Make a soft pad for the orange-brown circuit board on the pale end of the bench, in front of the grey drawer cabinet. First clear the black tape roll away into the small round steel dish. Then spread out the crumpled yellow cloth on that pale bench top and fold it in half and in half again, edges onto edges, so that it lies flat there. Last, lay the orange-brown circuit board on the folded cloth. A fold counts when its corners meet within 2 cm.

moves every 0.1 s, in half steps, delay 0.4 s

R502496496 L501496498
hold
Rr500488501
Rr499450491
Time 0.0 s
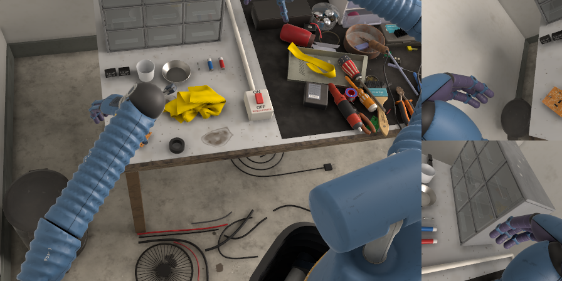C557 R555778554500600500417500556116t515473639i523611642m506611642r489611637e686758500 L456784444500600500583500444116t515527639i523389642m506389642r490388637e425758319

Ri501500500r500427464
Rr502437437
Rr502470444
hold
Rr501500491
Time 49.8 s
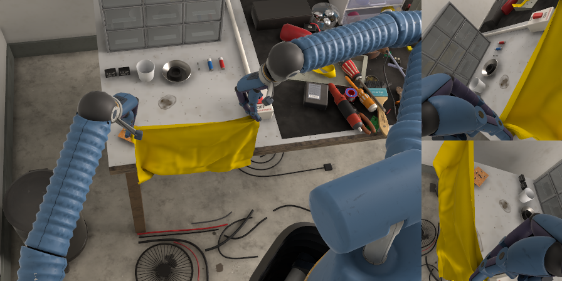C557 R542794466516597484417522551000t516528644i516540641m506538569r490536557e668748508 L458794450500600500467500406000t516470644i515457643m506462572r491464558e426773313

R492530553515502515500 L488530562e521510557
R490532554512502512500 L489530561e523508558
R490532554509502508500 L487532560e526512557
R489534556507502505500 L487534560e527514558
R490536559 L490536559e529516558
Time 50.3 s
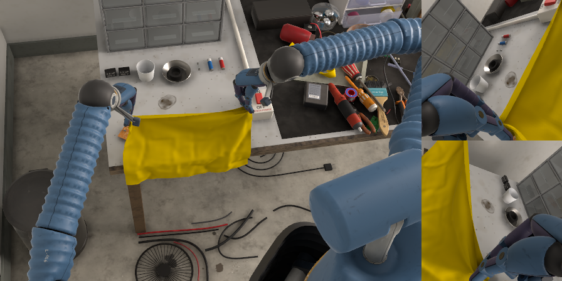C557 R540802479505600494417508555000t516528644i516540641m506538569r490536557e676751505 L455802466500600500467500406000t516470644i515457643m506462572r491464558e430776327

R488534558 L490536559e531514559
R488534558501500503500 L490536559502500501500e535514561
R488536558 L488536558e537514562
R490536559 L489536556e538512562
R489534556 L490534554
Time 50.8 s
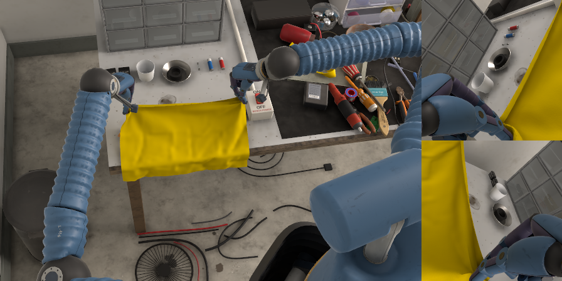C557 R537812495501600500417501556000t516527644i516540641m506538569r490536557e678752504 L452811482500600500467500406000t516470644i515457643m506462572r491464558e437778342

R489530552 L490530553
R491528546 L493528547
R493528541 L493526541
R492524538 L493524536
R491522535 L494522534e535488550
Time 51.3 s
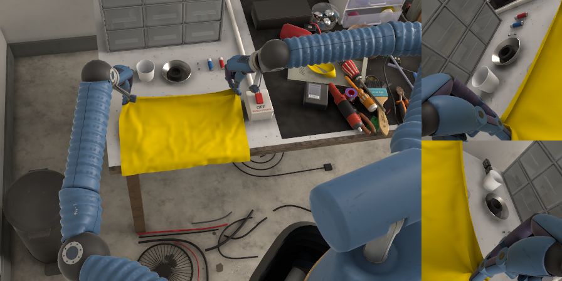C557 R533823512500600499417500556000t516527644i516540641m506538569r490536557e676754505 L449823499500600500467500406000t516470644i515457643m506462571r491464558e446781356

R494518530 L495520531m500500497e530476546
R496514524 L493512525e528474540
R497508518 L497508516e524484534
R498506510 L498504510e521488527
Le515494520
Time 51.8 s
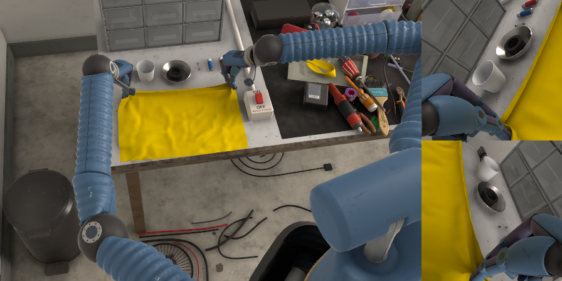C557 R531830522500600500417500556000t516527644i516540641m506538569r490536557e673755506 L447830510500600500467500406000t516470644i515457643m506462571r491464558e454779367

R500496500
hold
hold
hold
hold
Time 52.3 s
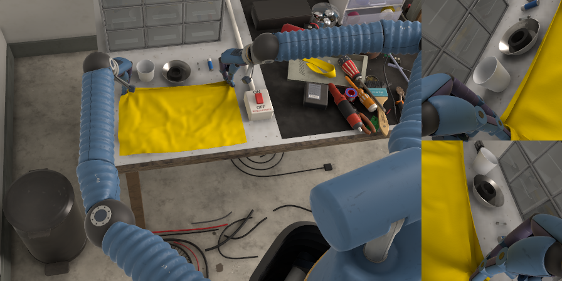C557 R531833525500600500417500556000t516527644i516540641m506538569r490536557e672755507 L446832513500600500467500406000t516470644i515457643m506462571r491464558e456775370

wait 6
Rt501533496i505477485m500498500r500499502 Lt501467495i506528482m500501499r500501502
Rt499514500i501498496m500500502r501497507 Lt500487500i502506494m500501502r500502506
Rt498498500i499517501m500498506r501498509 Lt499504501i500487499m500503505r500504511
Rt498494500i499520501m500495508r501497511 Lt499508500i500483499m500502504
Rt498491499i499519501m500496507r500499507 Lt498512500i499484500m500501504r500502506
Ri500509501m500498506r500498504 Lt498507500i499491501r500500503
Rt499499500i500501501m501500503 Lt499502500i500499501m501500503
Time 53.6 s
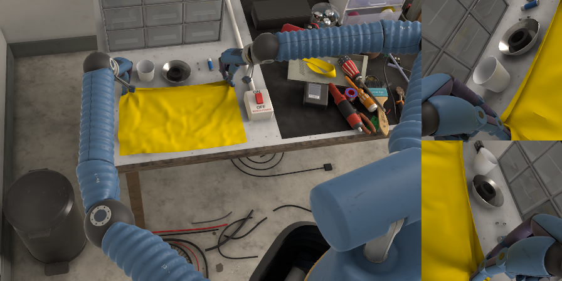C557 R531833526500600500417500556000t516529645i516549641m506537572r491533565e672755507 L446832513500600500467500406000t516469645i516450641m506463574r491468566e456775370

Rt499500500m501500503 Li500502500
Ri500498500
Rm500500503 Lm500500503
Rt498500499m500500504
hold
R501488498 L502488496
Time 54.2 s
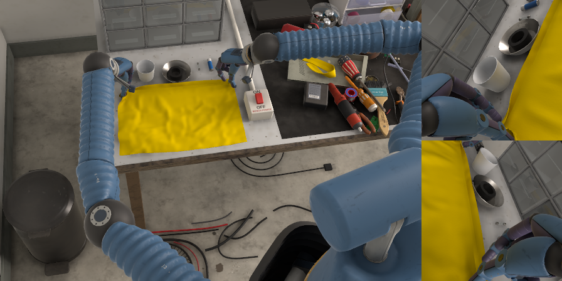C557 R531833526500600500417500556009t517522644i515561642m506534577r492531571e672755507 L446832513500600500467500406011t517478645i515439642m506465577r491468571e456775370

R501480498m500501503e495492502 L502480496e506484511
R499464497t499498499m500501503 L502464496500502500500e503468512
R495452496 L501452494e502466510
R485448494500496500500m500500503 L498446484500508500500e497476501
R471446492500490500500 L495450472500514500500e493494495
R454456487501484498500 L492462457501524498500
R440462483501480498500 L490474448501532498500
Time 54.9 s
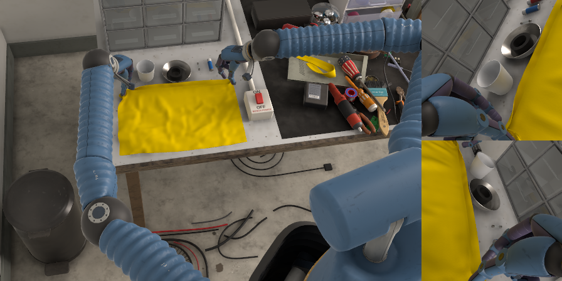C557 R531827525500600500417500556007t517525644i515561642m506535579r492531571e673753507 L446826512500600500466500406011t517478645i515439642m506465577r491468571e454770370

R430470481500478500500t499497498 L489480439500536500500
R426474479500476500500 L489484434498538499500
R424476478500476500500 L490486432498540499500
R424476480500476500500 L492488433498540499500
R422478479500476500500e422494519 L492488433498540499500e490504478
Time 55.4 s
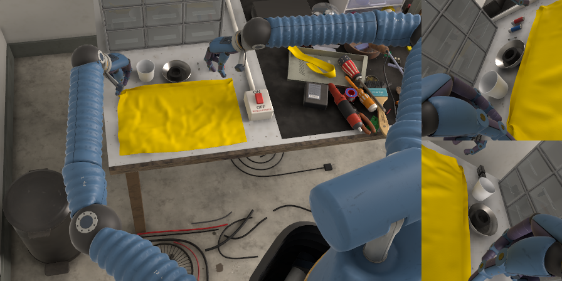C557 R516816522500600500409500542006t517527644i515561642m506534580r492531571e662752511 L444818500500600501443501418011t517478645i515439642m506465577r491468571e448770362

R420480479502476501500 L494490434498538499500e489502480
R415486481502476501500 L498492434500536500500e487506479
R408494480500476500500 L505498437498534499500e492514479
R401502481499476497500 L513502440498530499500e490514478
R395510481502476496500 L523506442498528499500e491514476
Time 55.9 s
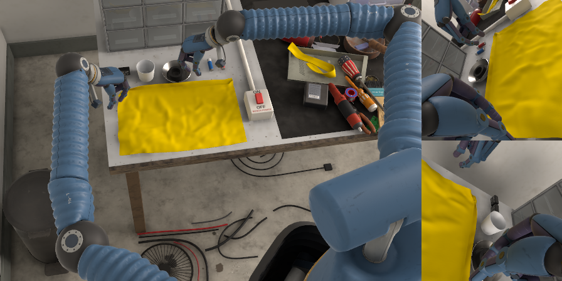C557 R497812518501600500403501523004t517528644i515561642m506535581r492531571e643751516 L442816485500600500420500440011t517478645i515439642m506465577r491468571e442771353

R391514481502476496500 L525510441498526499500e490516474
R389514480501476498500m499500502 L526508444499524497500
R399514483501478498500 L525510448499522497500t498500499m500500503
R413512484501482498500 L522506455500520500500
R436506488501486498500 L517502466500514500500
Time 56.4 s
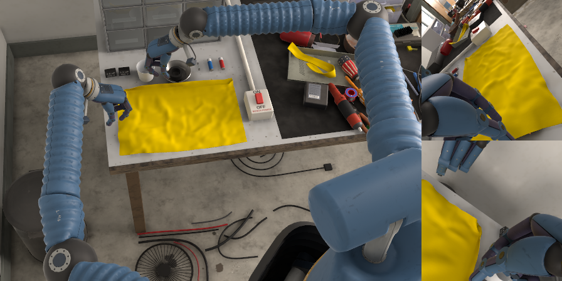C557 R468814513504600500400504499004t517528644i515561642m506535581r492531571e615752517 L446818468499600500406500465011t517478645i515439642m506465577r491468571e437774343

R458502491500490500500 L512502477498508499500
R478498495t498494499 L507500488498504499500m500500503
hold
hold
hold
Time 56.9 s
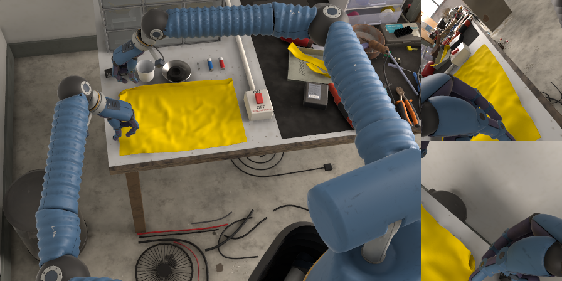C557 R450817511506600501401506485004t517528644i515561642m505534582r492531571e593755514 L450820460500600500403500478009t517476644i515439642m506465578r491468571e435778337

R495516491e486506496 L496510494t499502499
R490538489 L494524493
R487554490 L493544495499500502500m500501503
R492560494t499496500 L494552498e509522508
R497550497502500501500 L499546497e508518506
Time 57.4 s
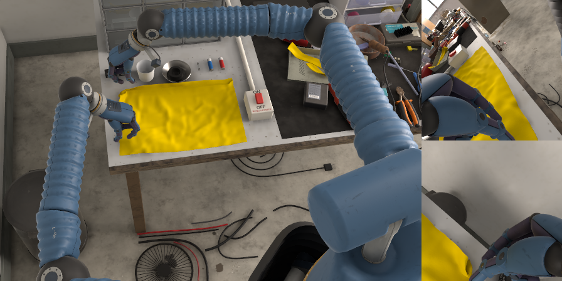C557 R449819510505600501401505485006t516527644i515561642m505534582r492531571e591755514 L450821459500600500402500478009t517476644i515439642m506465579r491468571e435779337

R502536496 L502532496m500500502
R502518496t499498500m500501500 L502520496
R502510496 L502510496
Rm501500499 L499502497m500500501
Lt498503499
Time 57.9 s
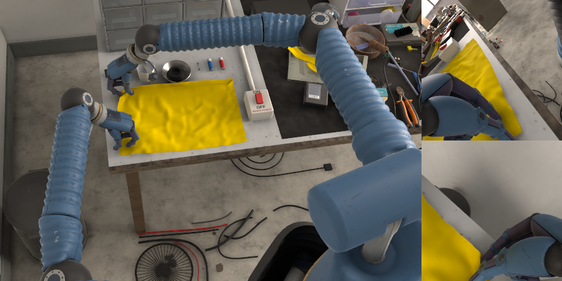C557 R447833509505600501401505485008t516524644i515561642m505534582r492531571e589761513 L449833459499600499402499478008t517475644i515439642m506466580r491468571e436783336

Rt499499500
Rm500500499 L501500498t497504500i500501500m501500500
Lt497505500
Rt499504500i500497500 Lt498497500i500503500
R501502498t499505500i500495500 Li500504500
L499502497i500504500
Rt499505500i499495500 Lt499495499i500504500
Ri500495500 Li500504500
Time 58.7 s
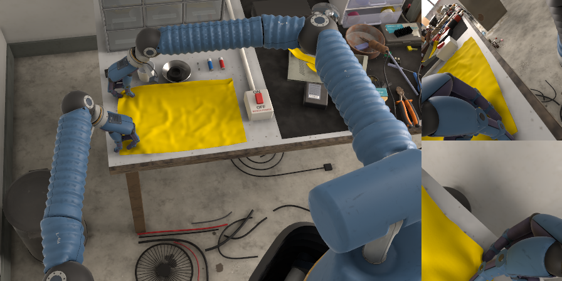C557 R447834509505600501401505485009t516523644i515560642m506534581r492531571e589762513 L449834459499600500403499478009t516477644i515440642m506466580r491468571e436784336

Rt500505500i500495500 Lt499495499i500504500
Ri500494500 Lt498495499i500504500m500501501
Rt500505500i500495500 Lt498495499i500504500
R501504498i500495500 Lt498495499
Rt499505500i500494500 Lt498495499i499504500
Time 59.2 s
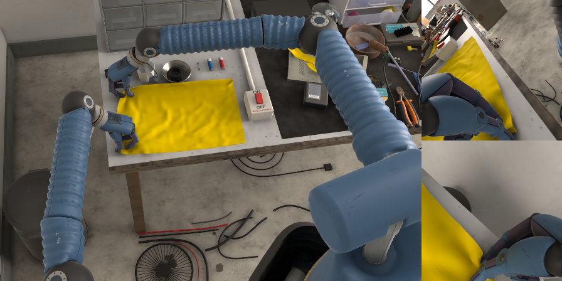C557 R447834509505600501401505485002t515526644i515553642m506534581r492531571e589762513 L449834459499600500403499478000t517471644i515446642m507465580r491468571e436784336

R502502496i500494500 Lt498495499
Ri500494500 Li500504500
Lt499495499i501499500
Rt500508500i501491496m501500499r500500499 Lt499492499i501507497m500501500r500500499
Rt501524498i504478487m501500496r500501497 Lt500477497i503520490m500501497r500500496
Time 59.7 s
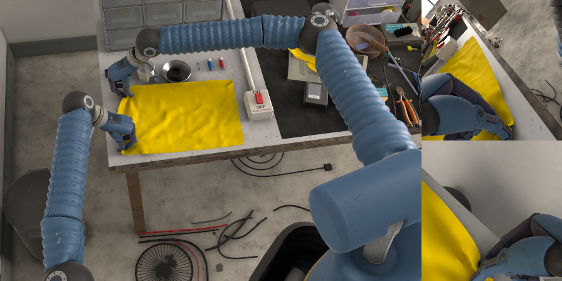C557 R447834509505600501401505485000t515527644i515546643m506534581r492531571e589762513 L449834459499600500403499478000t516466644i515450642m507465580r491468571e436784336

R503504499t502539494i507467478r500500496 Lt502463492i506532482m500500496
Rt503543493i508465476m500500496r500500496 Lt503459490i507533480m500500496r500500496
Rm500500496r500501496 Lm500500496r500499496
Rr500501496 Lm500500496
Rt503542492m500500496r500501496 Lm500500496r500499497
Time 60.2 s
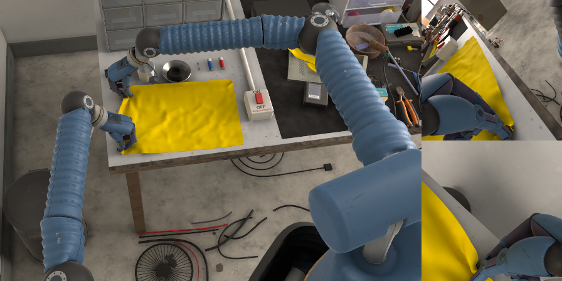C557 R447834509505600501401505485000t515528644i516543643m507535580r491532569e589762513 L449834459499600500403499478000t516465644i515451641m507465579r491468568e436784336

Rr500501497 Lm500500496r500499497
Rr500501497 Lr500499497
Rm501500496r500501497 Lm500500496r500499497
R501502498r500501497 L501498498r500499497
R501494498r499502498 L501492498
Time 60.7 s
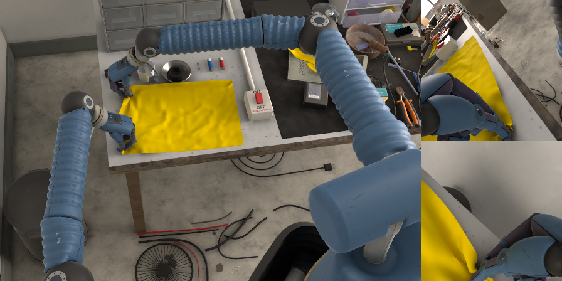C557 R447834509505600501401505485000t515529645i515543643m506535578r491533562e589762513 L449834459499600500403499478000t516465644i515451641m506464577r491467563e436784336

R501486498 L501482498m500500496r500498498
R502472496 L501470498i506533480
R502460496 L502460496
R502462496 L502466496m500500496
R501474498 L500476496
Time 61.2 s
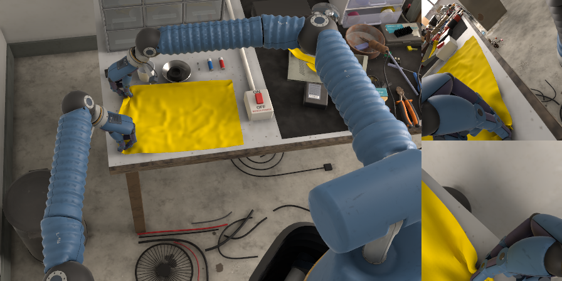C557 R447833509505600501401506485000t515529645i515543643m506535578r491535558e589762513 L449833459499600499402499478000t516465643i515451641m506463576r491465558e436784336

L499488497m500500496
R501494498
Lm500500496
hold
L502496496
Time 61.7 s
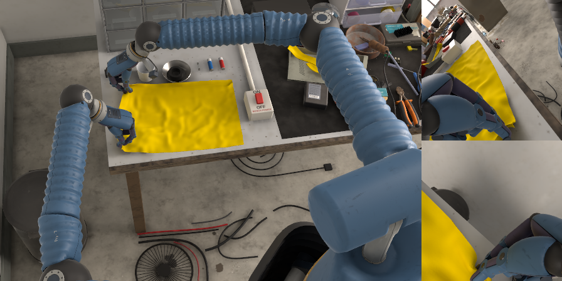C557 R447827509505600501401505485000t515529645i515543643m506535578r490535558e589759513 L449827459499600500403499478000t517465644i515450641m506463574r491464558e435781336

Lm501500496
hold
hold
Lm500500496
hold
hold
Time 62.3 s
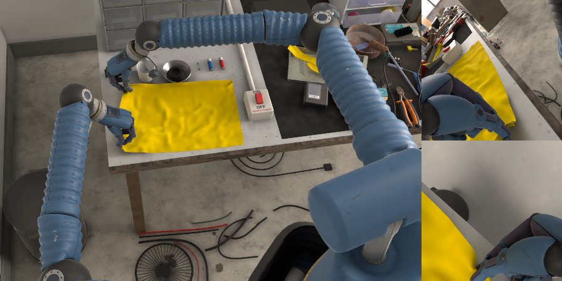C557 R447827509505600501401505485000t515529645i515543643m506535578r490535558e589759513 L449827459499600500402499478000t517465644i515450642m507463571r491464558e435781336

Lm500499496
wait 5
L501496498
hold
hold
hold
R507488499499500502500 L507490499
R515480500 L516482498
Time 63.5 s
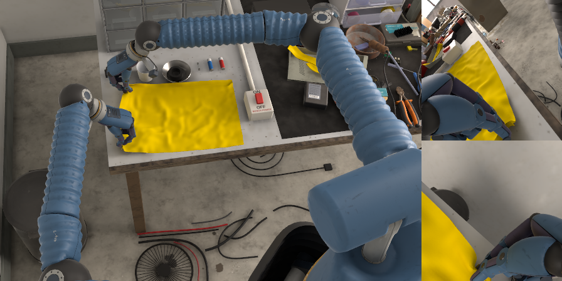C557 R447827509505600501401505485000t515529645i515543643m506535578r490535558e589759513 L449827459499600500402499478000t517465644i515450642m506463568r491464558e435781336

R527468503500500504500 L530468502
R536458502499500506500e538490508 L540458502503500499500e501486513
R548446505498500506500e550484511 L552446505
R554440506498500506500e553484510 L559440506501500498500
R558438507e555486508 L562442507
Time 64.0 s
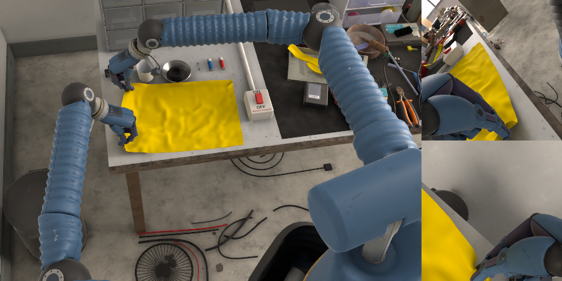C557 R450824510503600501401504485000t515529645i515543643m506535578r490535558e593759514 L452824459499600500403499478000t517465643i515450642m506463568r491464558e435780337

R558440507e550484506 L562440507
R559446506 L567446507
R560448506 L569448508
R566456509 L573456507
R570464510 L576464506
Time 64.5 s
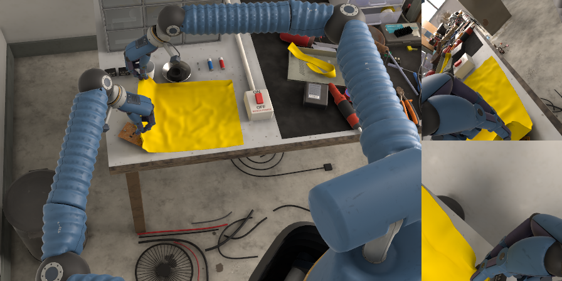C557 R465809512499600500401499485000t515529645i515543643m506535578r490535558e609753517 L468809462500600500402500478000t517465643i515450642m506463568r491464558e435774339

R570474509 L579474508e514494532
R569484508 L579486510e516496533
R569502508 L575504508
R566516509 L573518507
R564532508e555508493 L571532507
